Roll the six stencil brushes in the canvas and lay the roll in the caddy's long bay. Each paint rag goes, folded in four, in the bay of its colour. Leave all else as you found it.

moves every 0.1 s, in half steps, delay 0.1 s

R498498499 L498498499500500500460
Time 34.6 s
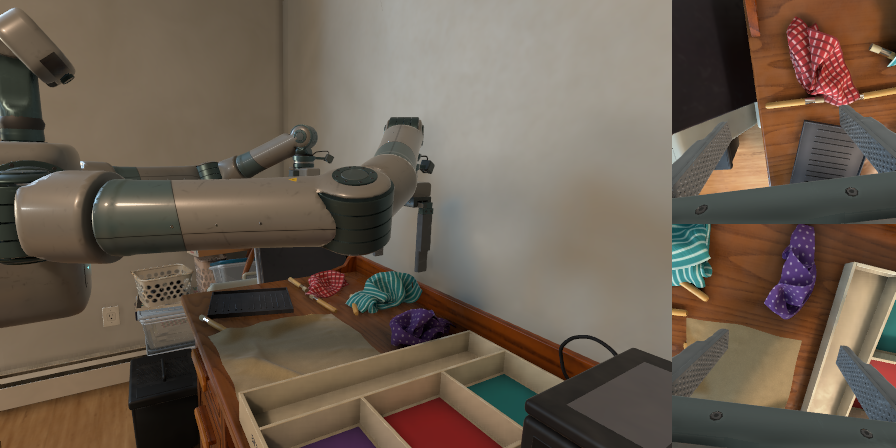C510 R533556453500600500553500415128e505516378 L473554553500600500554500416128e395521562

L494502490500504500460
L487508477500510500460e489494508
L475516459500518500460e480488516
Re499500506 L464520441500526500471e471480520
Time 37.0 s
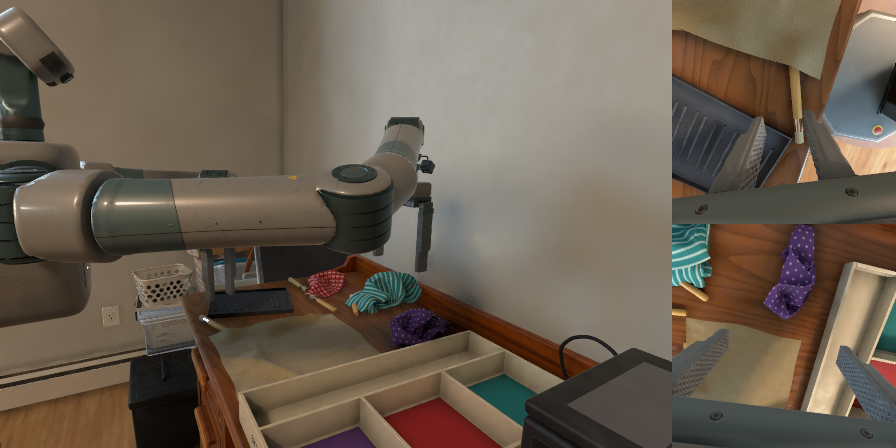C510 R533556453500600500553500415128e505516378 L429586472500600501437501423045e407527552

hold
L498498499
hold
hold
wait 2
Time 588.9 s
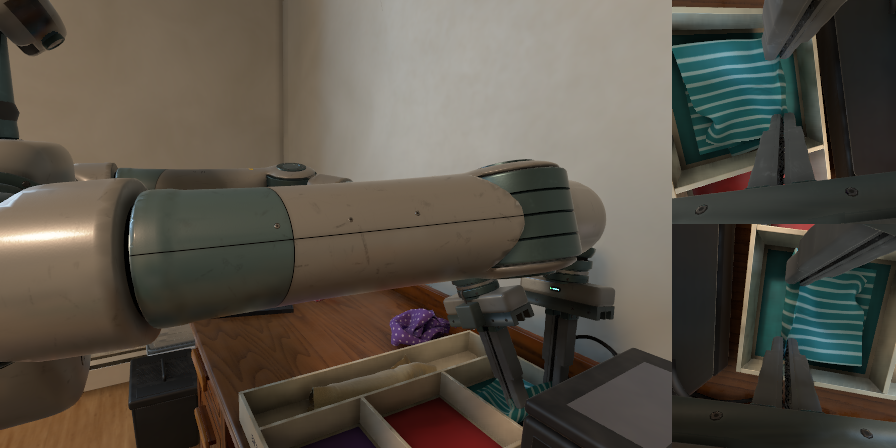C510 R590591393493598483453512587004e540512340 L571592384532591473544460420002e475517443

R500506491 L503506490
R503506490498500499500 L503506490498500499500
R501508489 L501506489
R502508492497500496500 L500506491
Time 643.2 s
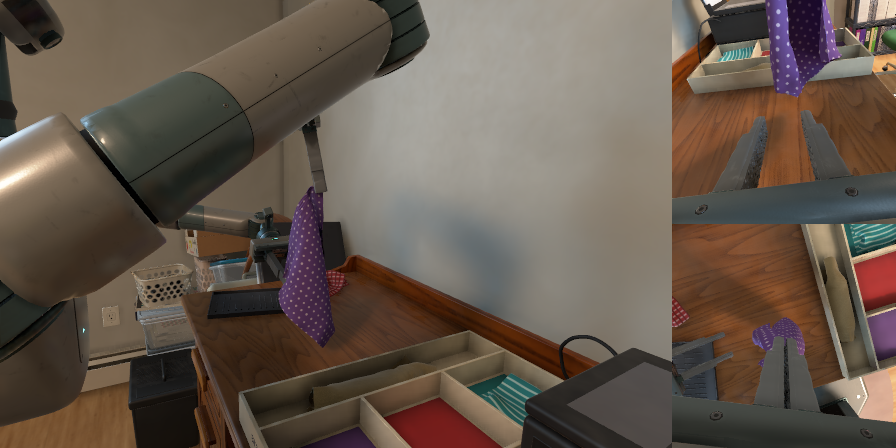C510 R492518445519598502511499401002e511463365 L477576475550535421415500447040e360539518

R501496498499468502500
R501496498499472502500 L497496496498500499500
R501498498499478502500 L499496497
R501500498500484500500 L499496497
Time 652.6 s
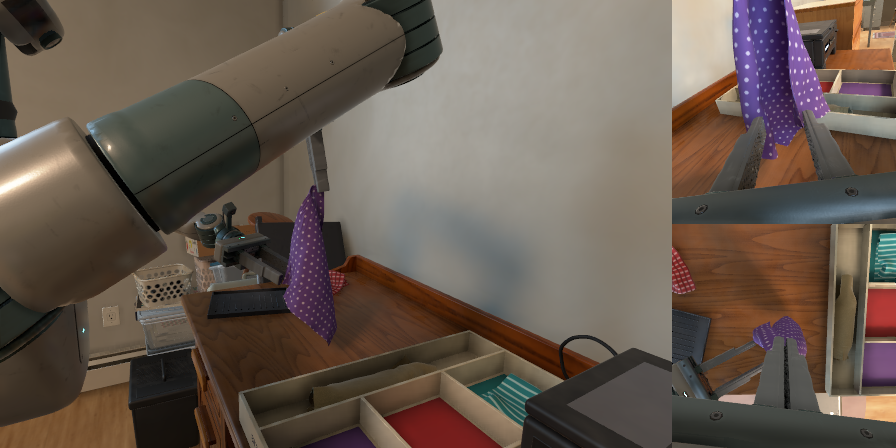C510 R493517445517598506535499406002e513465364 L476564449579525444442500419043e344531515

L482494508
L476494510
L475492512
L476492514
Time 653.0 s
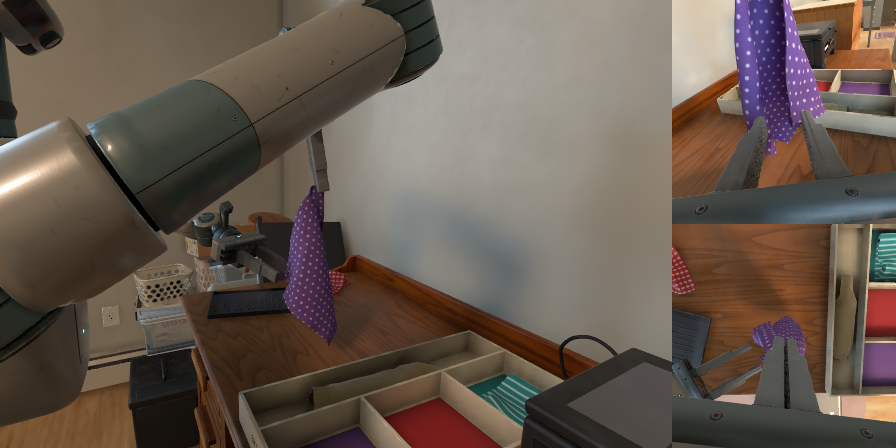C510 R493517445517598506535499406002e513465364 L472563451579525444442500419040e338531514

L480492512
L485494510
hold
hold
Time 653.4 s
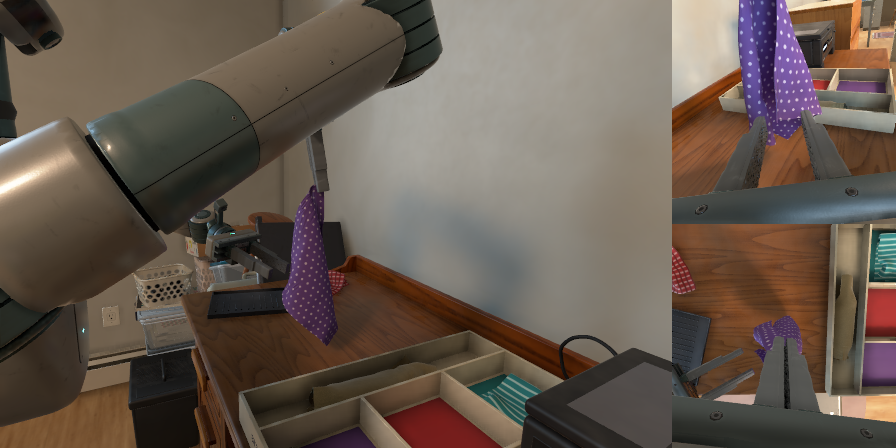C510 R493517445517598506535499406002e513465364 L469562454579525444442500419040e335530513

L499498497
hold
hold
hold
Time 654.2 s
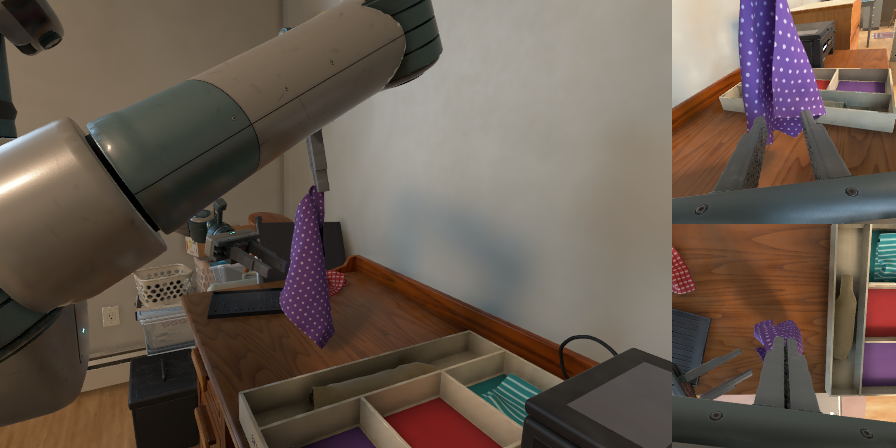C510 R493518445517598506535499406002e513465364 L469562454579524444442500419040e334530513

hold
hold
hold
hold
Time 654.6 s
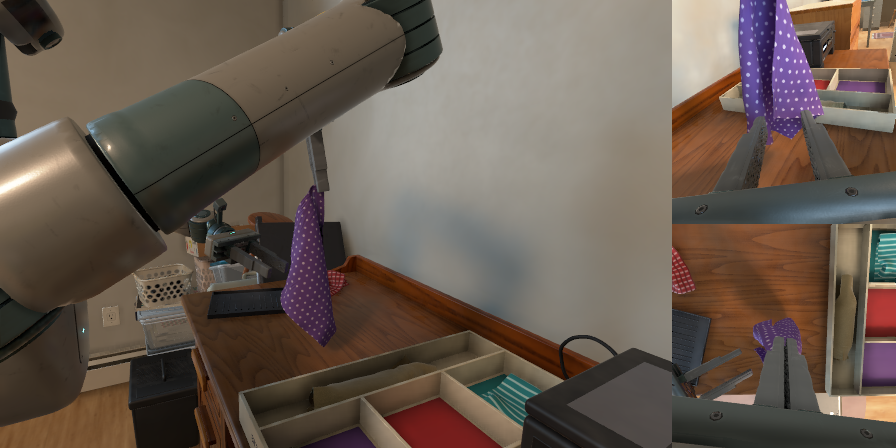C510 R493517445517598506535499406002e513465364 L469562454579524444442500419040e334530513

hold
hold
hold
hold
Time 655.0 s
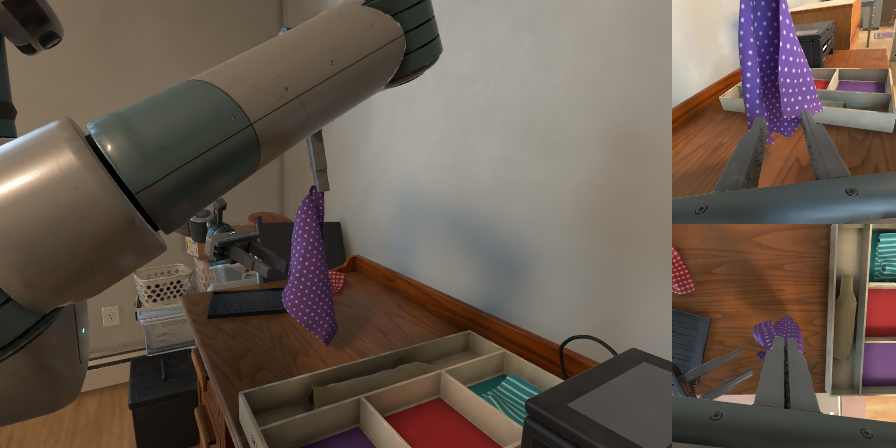C510 R493517445517598506535499406002e513465364 L469562454579524444442500419040e334530513

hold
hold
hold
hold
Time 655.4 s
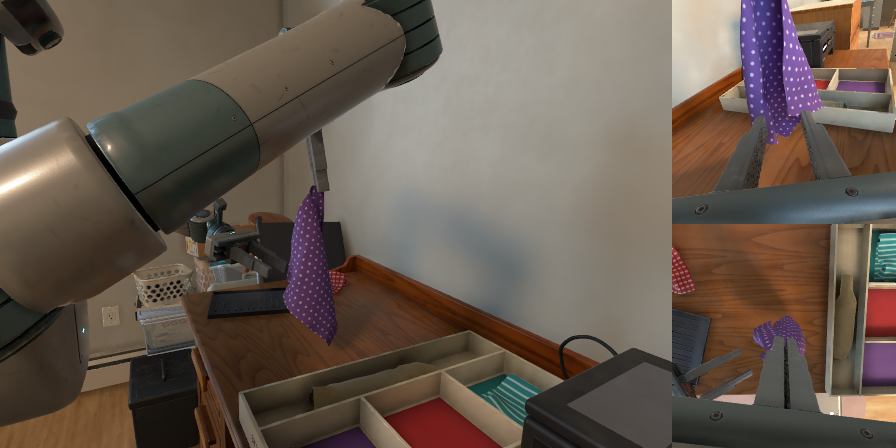C510 R493517445517598506535499406002e513465364 L469562454579524444442500419040e334530513

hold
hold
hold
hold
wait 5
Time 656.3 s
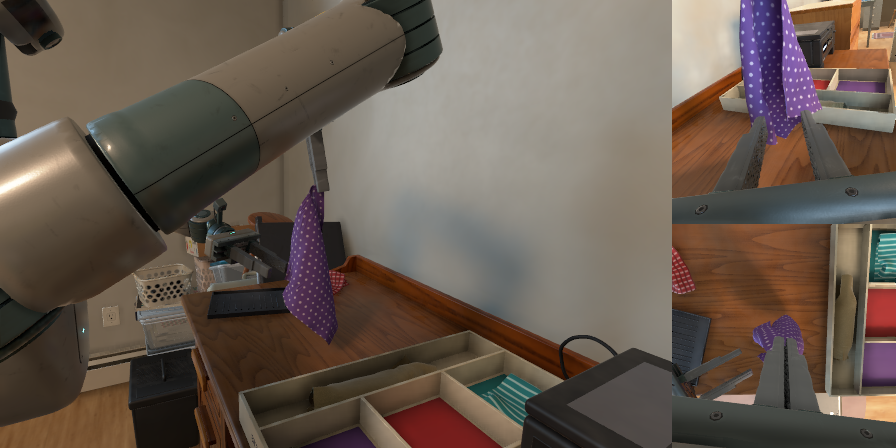C510 R493517445517598506535499406002e513465364 L469562454579524444442500419040e334530513

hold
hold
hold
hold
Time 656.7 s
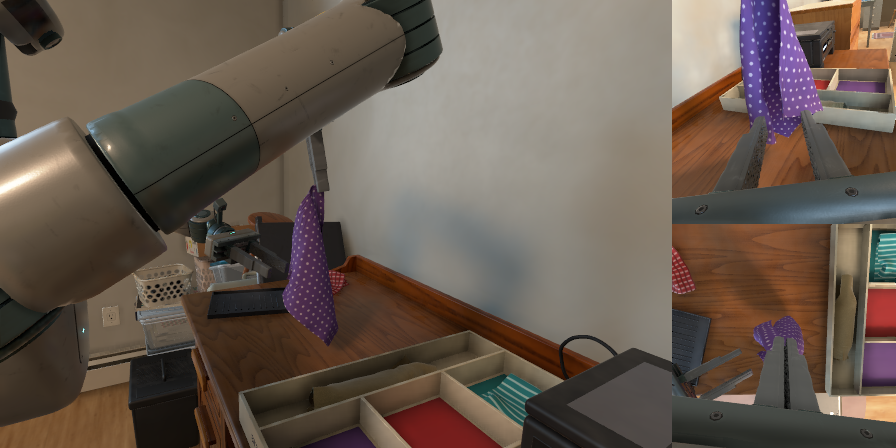C510 R493517445517598506535499406002e513465364 L469562454579524444442500419040e334530513

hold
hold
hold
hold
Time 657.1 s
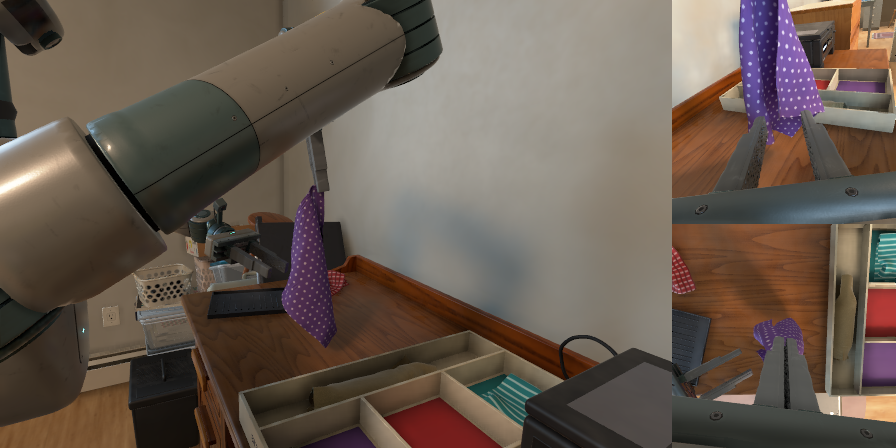C510 R493518445517598506535499406002e513465364 L469562454579524444442500419040e334530513

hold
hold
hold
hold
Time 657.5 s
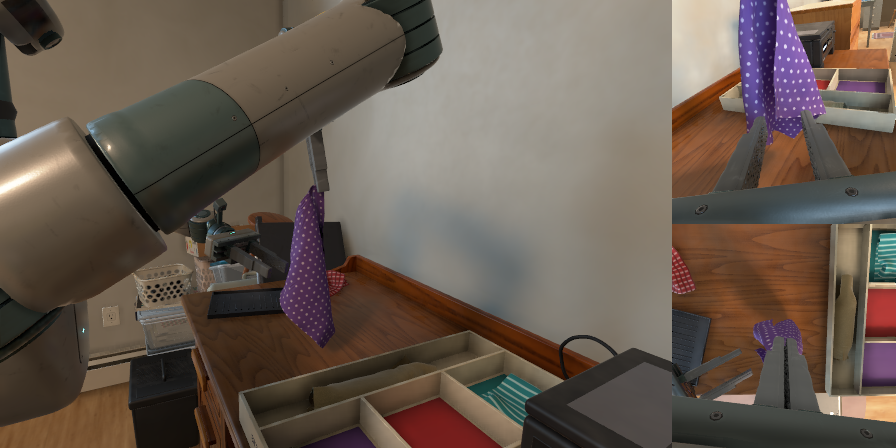C510 R493517445517598506535499406002e513465364 L469562454579524444442500419040e334530513

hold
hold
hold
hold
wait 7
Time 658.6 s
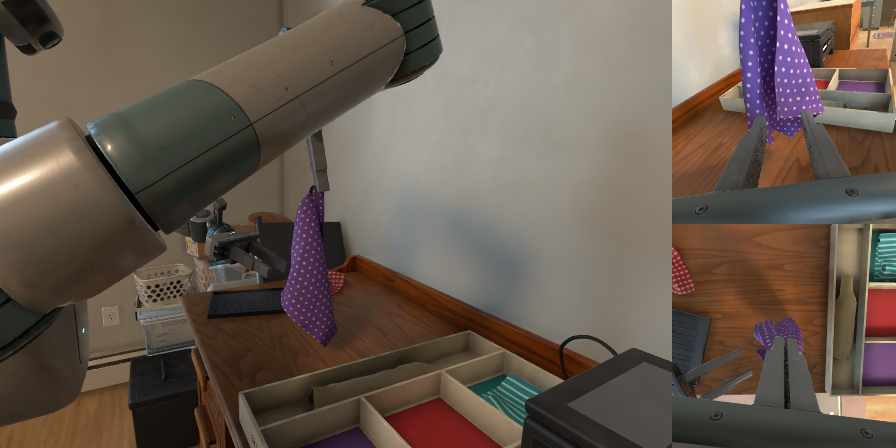C510 R493517445517598506535499406002e513465364 L469562454579524444442500419040e334530513

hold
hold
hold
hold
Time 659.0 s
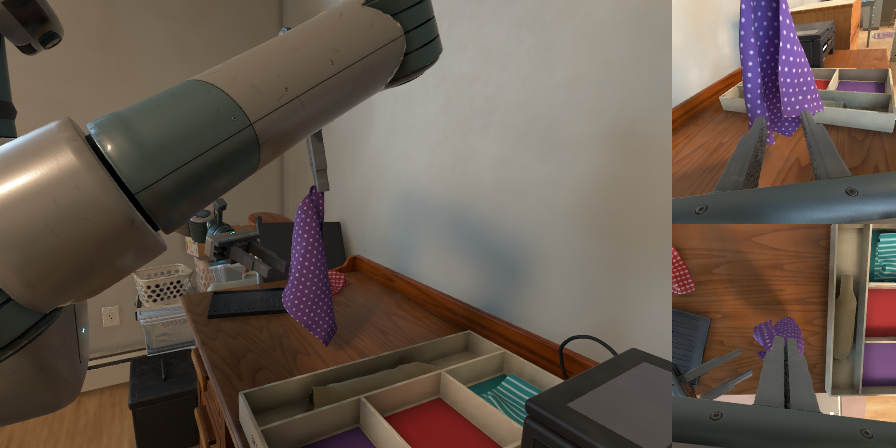C510 R493518445517598506535499406002e513465364 L469562454579524444442500419040e334530513

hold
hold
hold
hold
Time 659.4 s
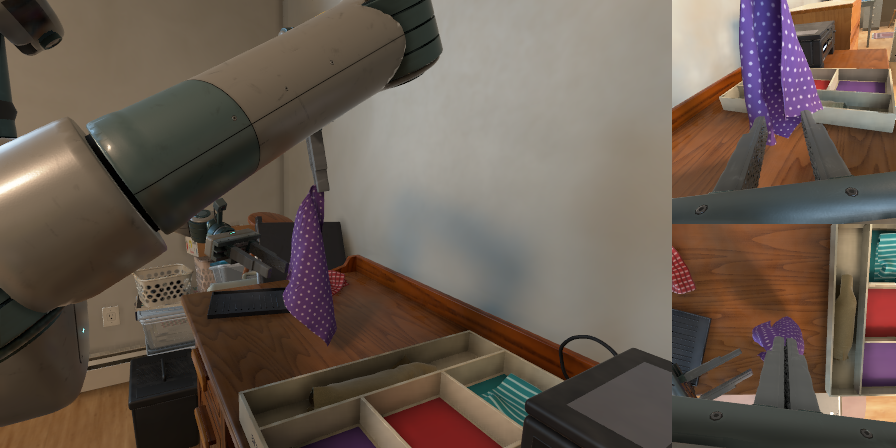C510 R493517445517598506535499406002e513465364 L469562454579524444442500419040e334530513

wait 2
L505502491500500500487
L511504488
L521506482
L527508480
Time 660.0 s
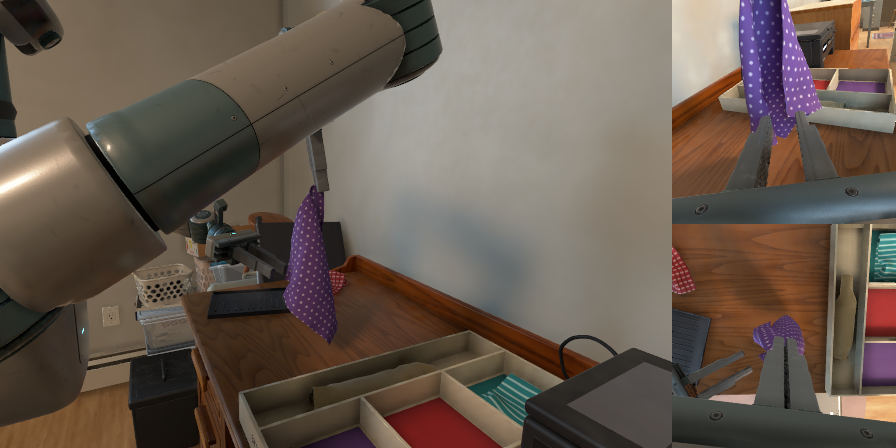C510 R493517445517598506535499406002e513465364 L470563453579524444442500419027e337531513

L530510478
L530508475
L525506479
L519504483
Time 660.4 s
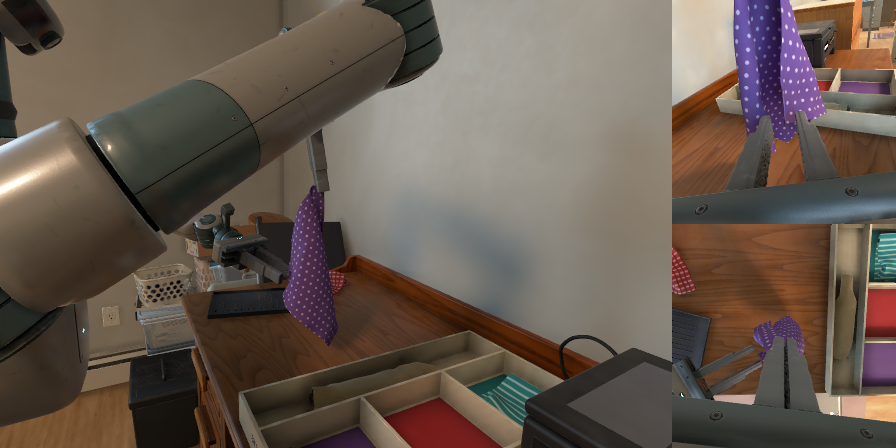C510 R493518445517598506535499406002e513465364 L475565449579524443442500419027e344533515

hold
hold
hold
hold
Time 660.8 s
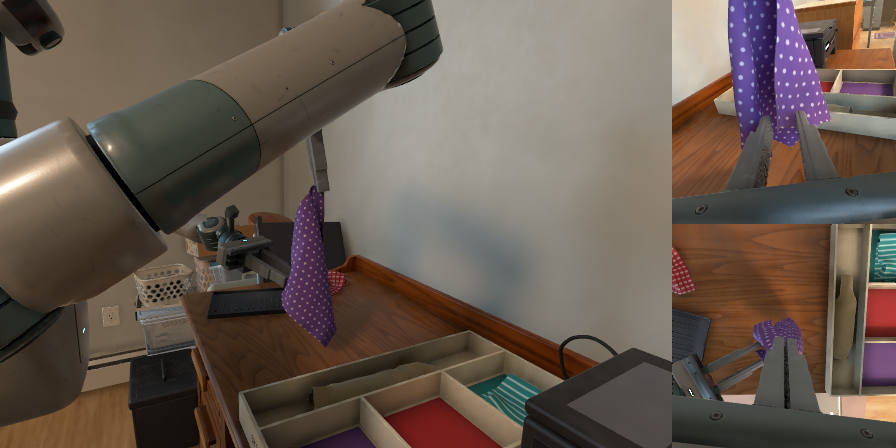C510 R493518445517598506535499406002e513465364 L477565448579524444442500419027e346533516

hold
hold
hold
hold
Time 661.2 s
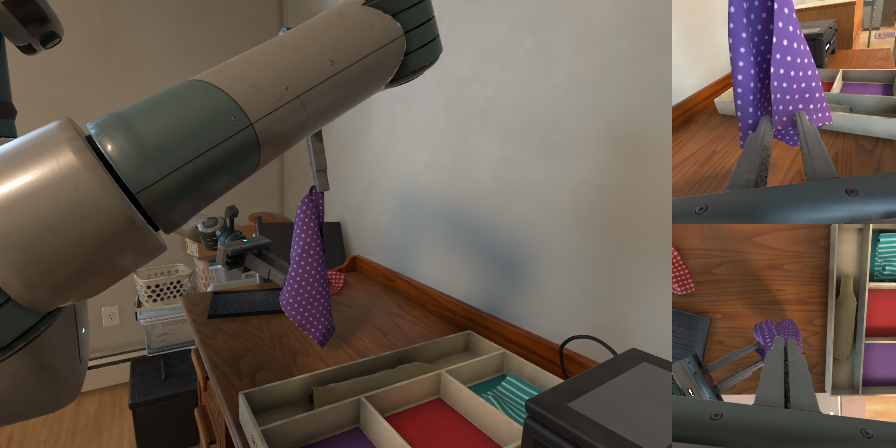C510 R493517445517598506535499406002e513465364 L477565448579524444442500419027e346533516

L500498496500500500472
hold
hold
hold
L501498498
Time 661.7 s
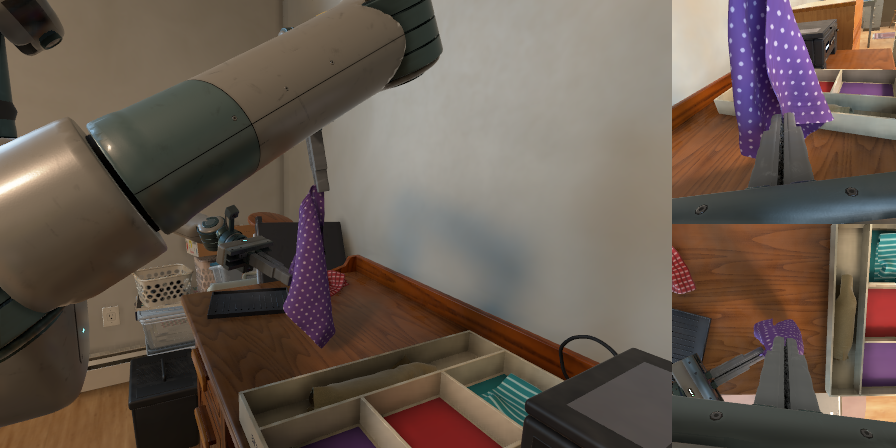C510 R493518445517598506535499406002e513465364 L477565448579524444442500419002e346533516

hold
hold
L501500498
L503500499
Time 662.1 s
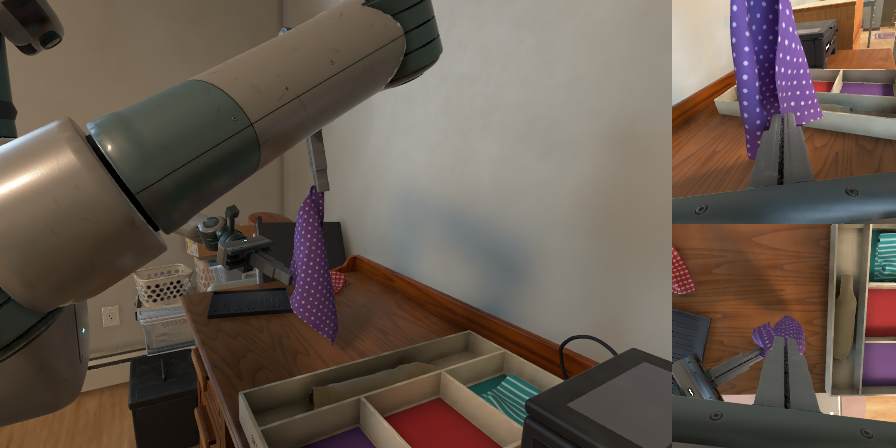C510 R493518445517598506535499406002e513465364 L477565448579524444442500419002e346533516

hold
hold
L499498497
hold
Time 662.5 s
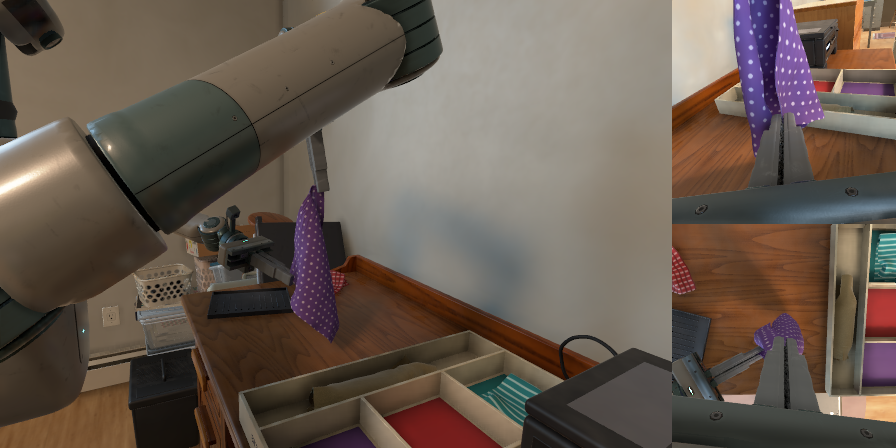C510 R493518445517598506535499406002e513465364 L478566449579524444442500419002e347533516

hold
hold
hold
hold
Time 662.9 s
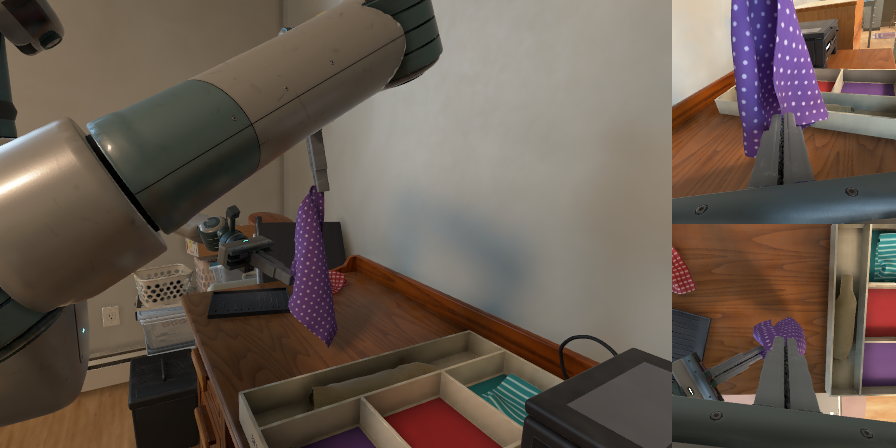C510 R493517445517598506535499406002e513465364 L478566449579524444442500419002e346533516

hold
hold
hold
hold
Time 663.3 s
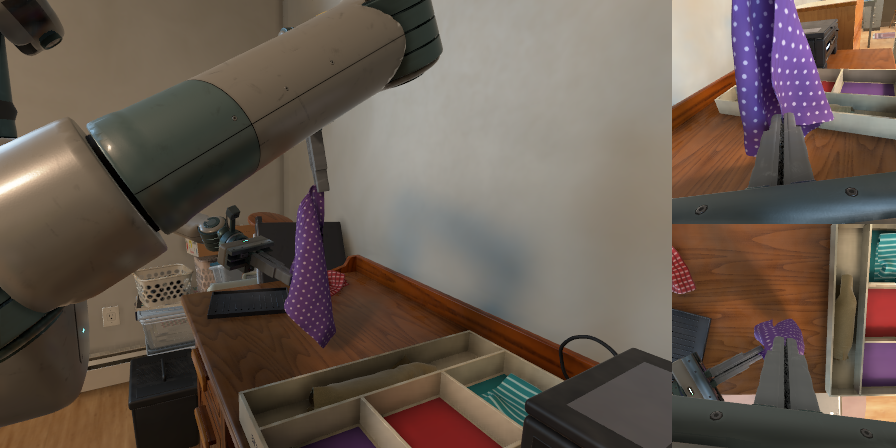C510 R493517445517598506535499406002e513465364 L478566449579524444442500419002e346533516

hold
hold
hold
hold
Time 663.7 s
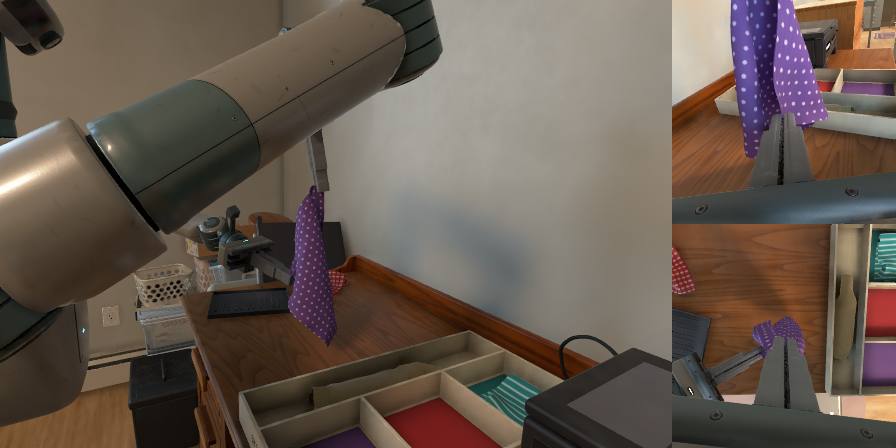C510 R493517445517598506535499406002e513465364 L478566449579524444442500419002e346533516

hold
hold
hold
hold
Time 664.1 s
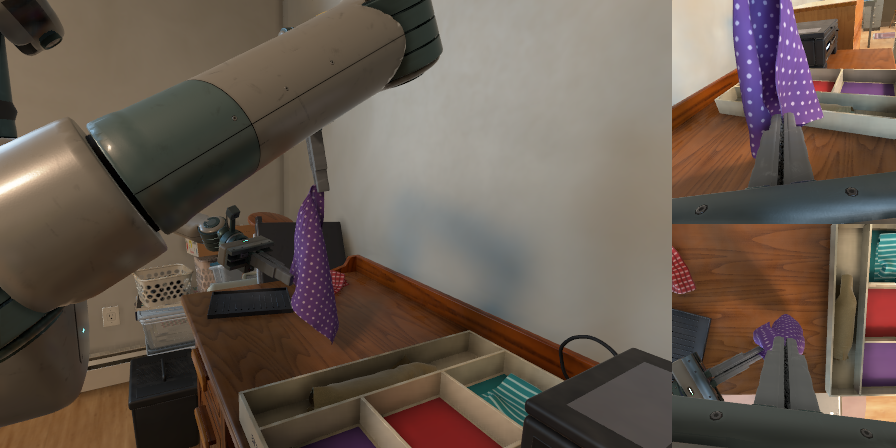C510 R493517445517598506535499406002e513465364 L478566449579524444442500419002e346533516

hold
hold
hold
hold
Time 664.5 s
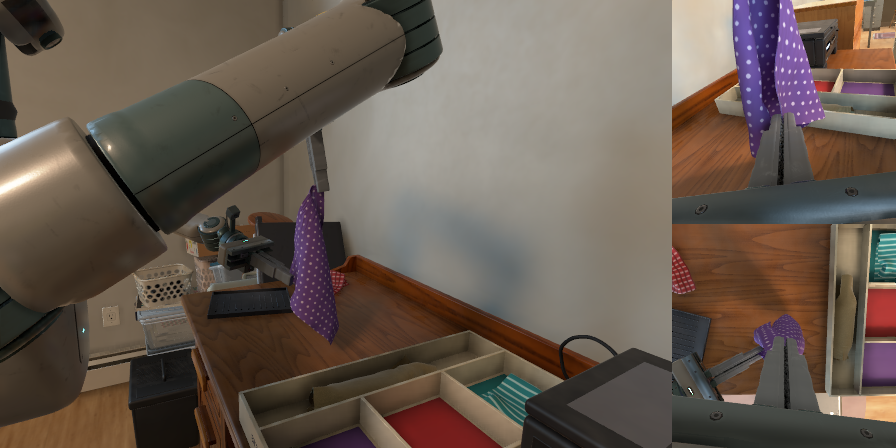C510 R493517445517598506535499406002e513465364 L478566449579524444442500419002e346533516

R498500492501506503500 L492496502505504503500
R496502486501512503500 L484492509509506509500
R497506480500520504500 L473488517514508517500e487446502
R496508475500528504500 L464486524518510521500
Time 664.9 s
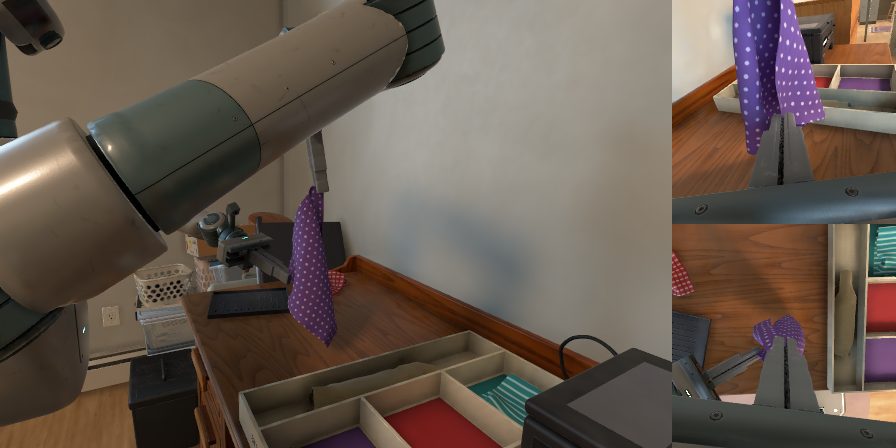C510 R492518444516599505528500404002e514465363 L475565450576530442440500420002e345529516

R495510472499534506500 L460484528524512527500
R492514468499538506500 L456482531527512531500
R490516465499542506500e506494485 L458478527527512533500
R489518462499542506500e506494481 L458476523526514532500
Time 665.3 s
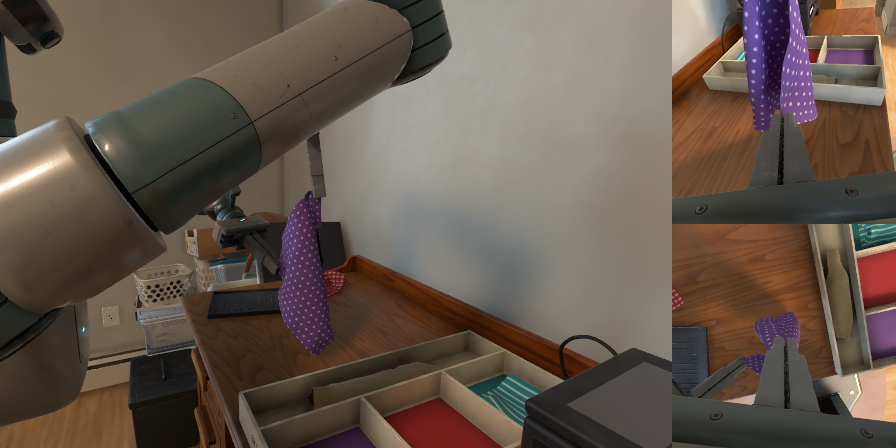C510 R491520439514599501509500400002e515465361 L468562455566549443435501424002e342522516

R486516463498542508500 L462474516527516531500
R484518462498542508500 L463472509527516531500
R483518464498542508500 L468470505528518532500
R484520462498542508500 L467468502527518531500
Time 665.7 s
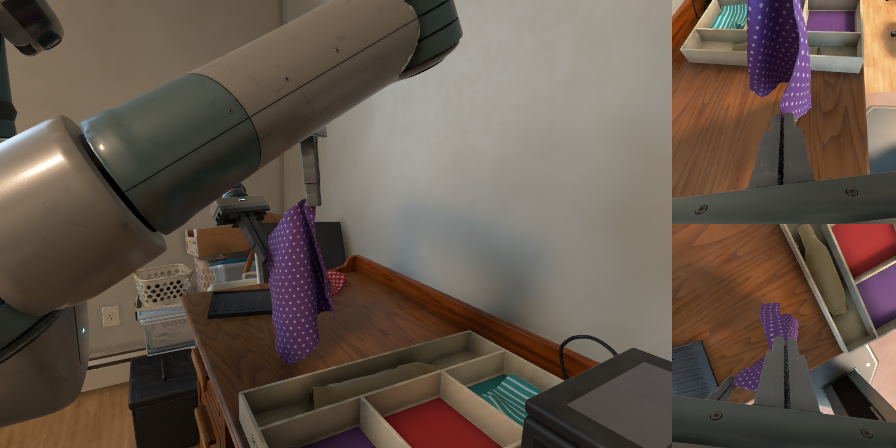C510 R489524433509600497481499402002e516464357 L461558459550569448428499430002e345516516

R483520461496540507500 L469466499527518531500
R481522460496540507500 L470464497527518531500e570444506
R480522462496542507500 L473464495527518531500
R480522462498542508500 L474462493527518531500
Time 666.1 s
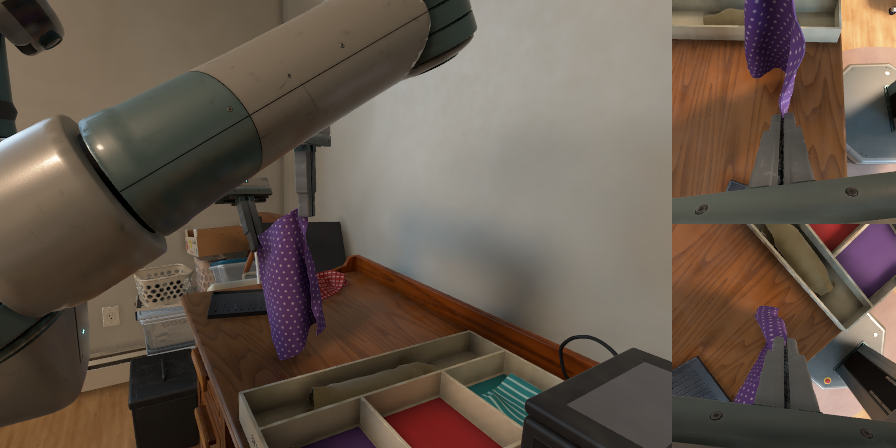C510 R485529426503600493454495411002e519464352 L455551460528586458421496439002e358505518

R477524462498542508500 L477464492528516532500
R476524464498542508500 L480464491529514530500
R474526465496540507500e506498481 L481466489531512531500
R471526466497540510500 L482466490532510529500
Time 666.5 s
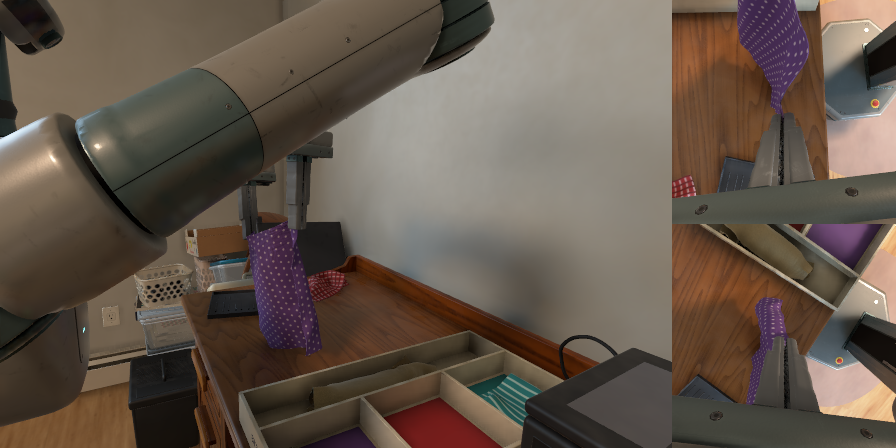C510 R482533420497600492435492425002e520464349 L452545459510595471417491444002e369496517

R471526470498538508500 L483468489529508527500e577432476
R473524474498534508500 L487470491526506523500
R478518479499526506500 L489478492520506518500
R484512484500518504500 L491484495514504512500
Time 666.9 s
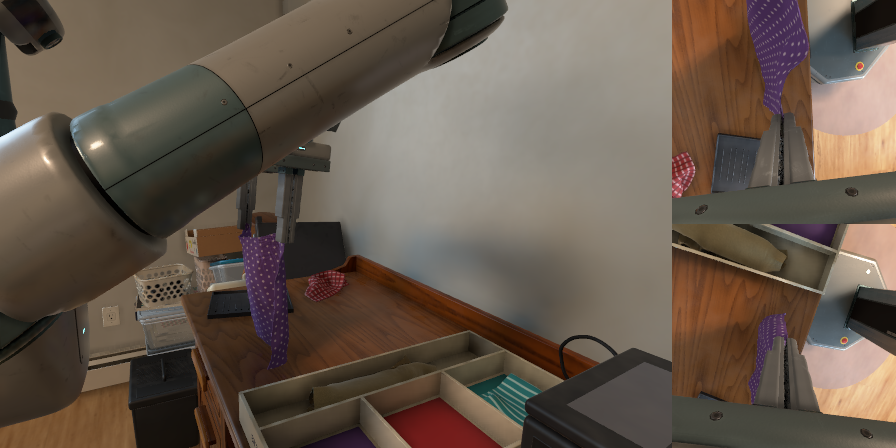C510 R477538415490599492420487442002e521463345 L449540458493599488417487446002e383484513

L493492496508502507500
R496502495499504502500
hold
hold
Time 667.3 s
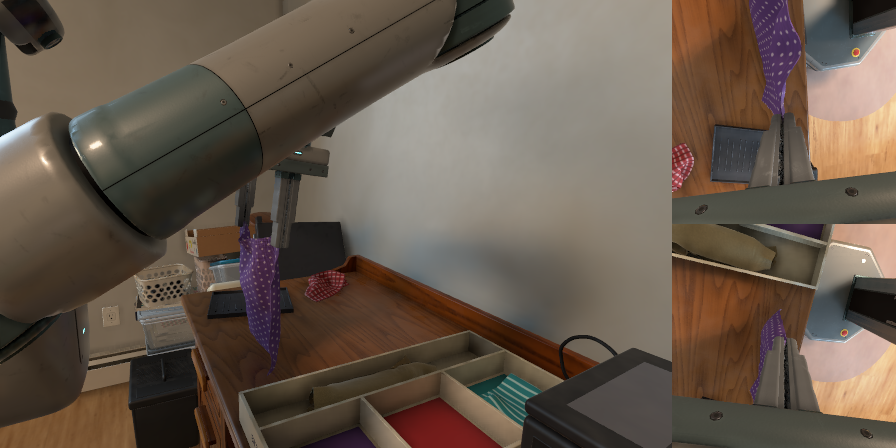C510 R475539414488599492416486447002e522464344 L448539457488599493416487447002e387481511

L500498496
hold
hold
hold
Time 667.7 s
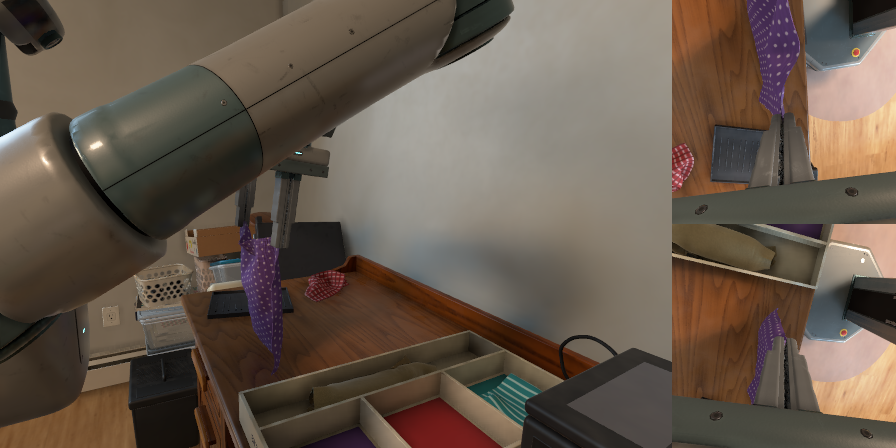C510 R475539414488599492416485447002e522464344 L448539457488599493416487447002e387480511

hold
hold
hold
hold
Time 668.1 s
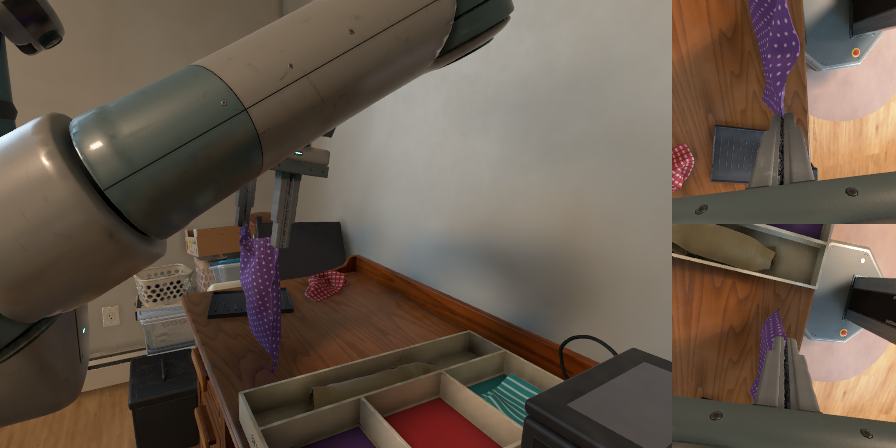C510 R475539414488599492417485447002e522464344 L448539457489599493416487447002e387480511

hold
hold
hold
hold
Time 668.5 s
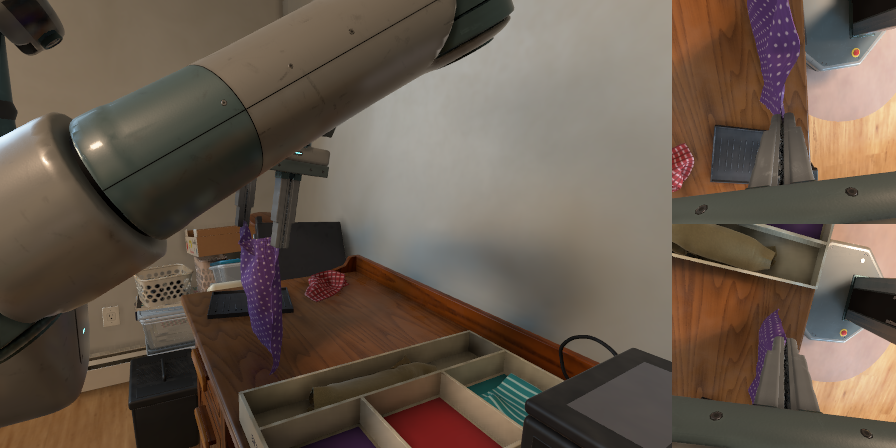C510 R475539414488599492417485447002e522464344 L448539457489599493416487447002e387480511

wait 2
R500500496 L498498499
R501500494 L496500500
L496500500
R501498494 L496500503
R502500492 L496500503
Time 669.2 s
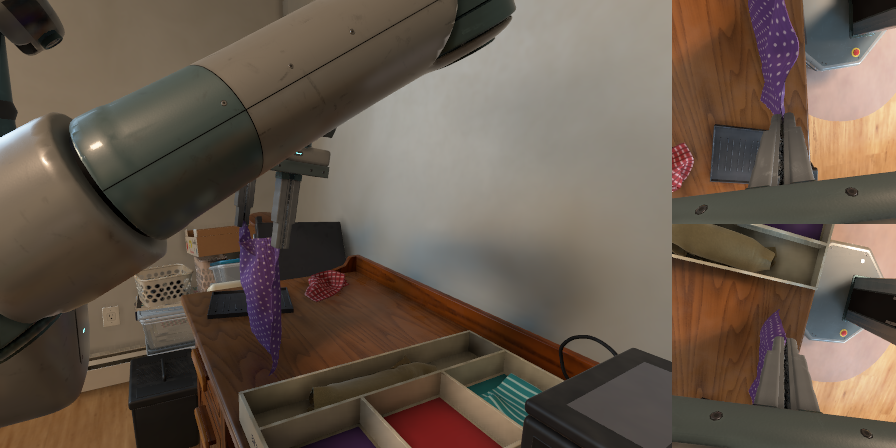C510 R476539414488599492417485447002e522464344 L448539458489599493416487447002e387481512

R502500492 L495502504
R502500492 L495502502
R502500492 L495500502
R503500490 L496500503
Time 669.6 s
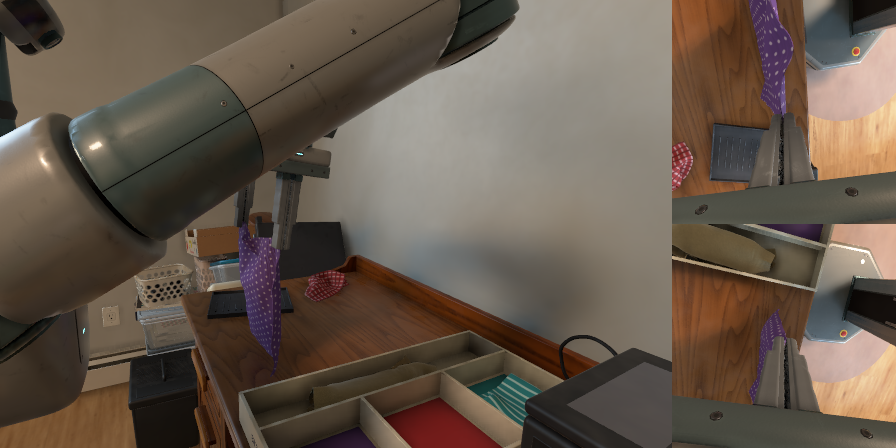C510 R476539413488599492417485447002e523464343 L447539459489599493416487447002e386482512

R503502490 L496500503
R505502491 L497500501
L497500501
R501500494 L497500501
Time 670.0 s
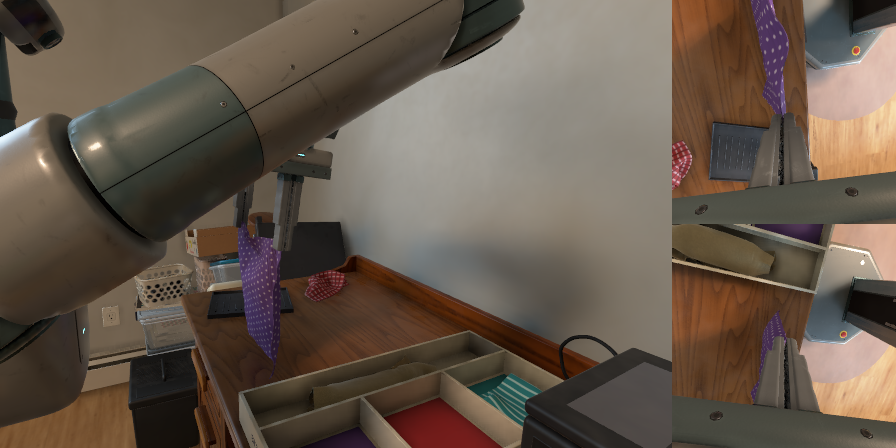C510 R477540412488599492416485447002e524465341 L447540460489599493416487447002e385482512

R501500494 L497500501
hold
hold
hold
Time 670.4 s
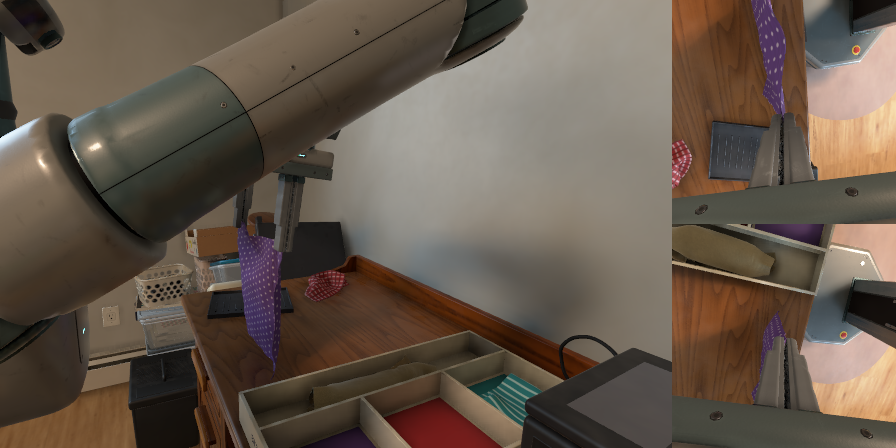C510 R477540411488599492417485447002e524465341 L446540460489599493416487447002e384482513

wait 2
R499510497 L497510501
R501522498 L497522505499502502500
R506532501 L502532508
R517536507 L512534511498500504500
